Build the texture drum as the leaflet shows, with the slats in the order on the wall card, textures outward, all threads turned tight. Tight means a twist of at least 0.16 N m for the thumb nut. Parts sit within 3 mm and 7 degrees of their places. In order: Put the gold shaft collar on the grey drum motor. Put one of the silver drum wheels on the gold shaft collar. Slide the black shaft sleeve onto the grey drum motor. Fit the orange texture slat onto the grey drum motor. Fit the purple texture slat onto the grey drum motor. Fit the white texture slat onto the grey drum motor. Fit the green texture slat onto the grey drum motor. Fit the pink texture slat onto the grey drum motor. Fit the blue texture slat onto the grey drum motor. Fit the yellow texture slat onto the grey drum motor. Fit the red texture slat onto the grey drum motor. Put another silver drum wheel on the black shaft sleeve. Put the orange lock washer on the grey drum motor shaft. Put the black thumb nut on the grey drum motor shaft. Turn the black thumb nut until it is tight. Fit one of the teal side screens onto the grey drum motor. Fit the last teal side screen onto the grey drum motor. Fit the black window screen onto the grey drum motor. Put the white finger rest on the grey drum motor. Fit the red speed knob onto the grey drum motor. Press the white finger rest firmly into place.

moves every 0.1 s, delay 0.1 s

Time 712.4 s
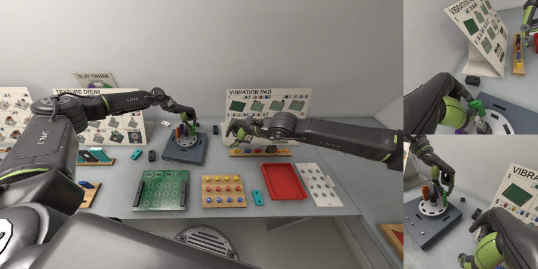C549 R528611339459591492481500598028t515517624i515577625m506543574r490540566l479539559e612551273 L485623371526593472421503438000t515461624i516442625m507455563r490457556l478458551e407558315

hold
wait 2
Lt502485494i503515494
Lt499500500i500501500
Lt500502500i500498500
L500500498t500504500i499496500
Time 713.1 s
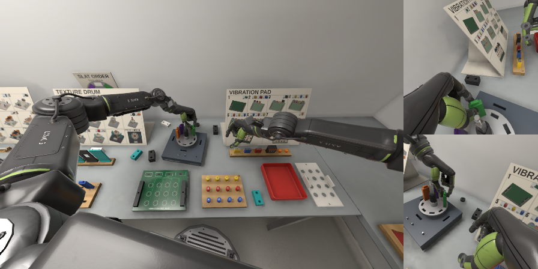C549 R528611339459591492481500598028t515517624i515577625m506543574r490540566l479539559e612551273 L485623372526593472421503438000t516462624i516441625m507455563r490457556l478458551e408558315

hold
hold
Lt500503500i500501500m500501504r500501502l500502502
Li500501500r500502506l500501503
Lm500502505r500501505l501502505
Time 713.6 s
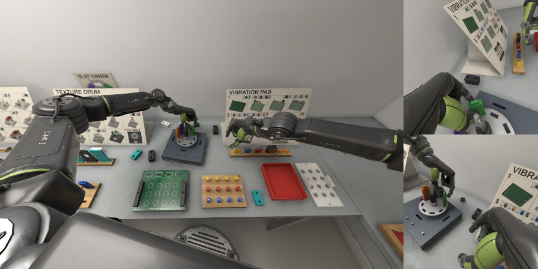C549 R528611339459591492481500598028t515517624i515577625m506543574r490540566l479539559e612551273 L485624371526593472421503438005t515467624i516438625m507456564r490457557l478458552e407558315

Li500499500m500500506l500501504
Lr500500502l500500503
Lm500499504r500500502l500500502
Lr500500502
L500495500m500500502r500500502l501500501
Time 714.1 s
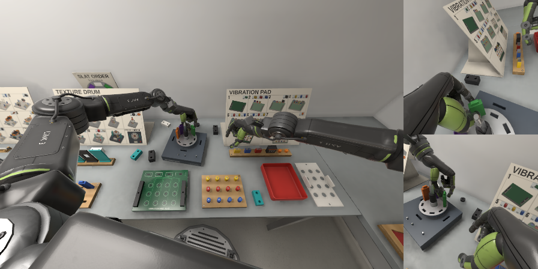C549 R528611339459591492481500598028t515517624i515577625m506543574r490540566l479539559e612551273 L485624371526593472421503438006t515468624i516437625m507456572r490459563l478460558e407558315

L499489501499500501500l501500501
L499484502
L499482502500500501500r500501501l500501501
L497482502500500501500
L495483501499499501500r500501501
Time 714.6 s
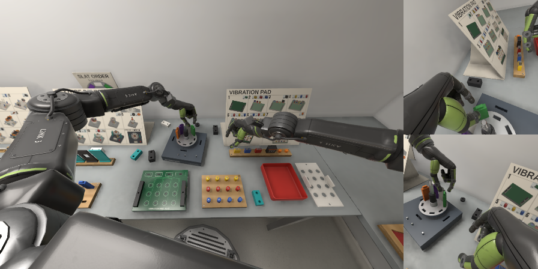C549 R528611339459591492481500598028t515517624i515577625m506543574r490540566l479539559e612551273 L484617373524593472421502438006t515468624i516437625m507457574r490459565l479461559e407555315

L492481501499498501500
L488478499499497501500
L482478497500495501500
L477481495500494500500
L473486492500494500500
